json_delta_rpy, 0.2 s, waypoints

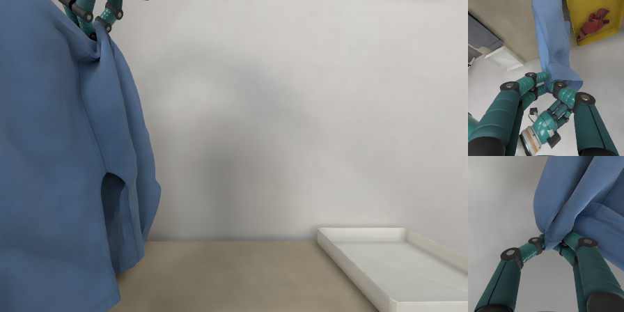R 515 253 542, 57 58 -58, -79 21 -57, 0, tips 0 -3 145, 12 13 147, -12 11 147. L 318 252 539, 53 -31 -79, 50 87 0, 0, tips 0 8 145, 12 -4 146, -12 -2 146. Base. Head 0 3. Camera 199 0 329, 100 0 -5, 0 -100 0

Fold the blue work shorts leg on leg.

{"right": {"position": {"x": -6.6, "y": -28.4, "z": -51.1}, "rotation": {"roll": 0.6, "pitch": -0.2, "yaw": -0.7}, "thumb": {"thumb_x": 0.0, "thumb_y": 27.8, "thumb_z": -18.3}, "index": {"index_x": 0.0, "index_y": -26.0, "index_z": -12.7}, "middle": {"middle_x": 0.0, "middle_y": -25.1, "middle_z": -12.6}}, "left": {"position": {"x": -1.6, "y": -26.5, "z": -45.1}, "rotation": {"roll": 0.3, "pitch": -0.7, "yaw": -0.5}, "thumb": {"thumb_x": 0.0, "thumb_y": -28.5, "thumb_z": -18.2}, "index": {"index_x": 0.0, "index_y": 20.8, "index_z": -11.6}, "middle": {"middle_x": 0.0, "middle_y": 20.2, "middle_z": -12.0}}, "base": {"forward": -0.5, "left": 0.0, "turn_left": 0.0}, "head": {"pan": 0.0, "tilt": 0.1}}
